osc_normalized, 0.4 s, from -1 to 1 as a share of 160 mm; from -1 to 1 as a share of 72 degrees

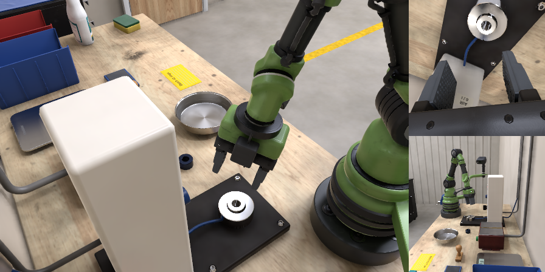R 230 38 155, 21 4 -98, -96 19 -20, 58. Camera 198 408 580, 17 -71 -69, -98 -20 -4

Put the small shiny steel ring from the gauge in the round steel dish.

[-0.005, -0.017, -0.290, -0.026, 0.135, -0.005, -0.23]
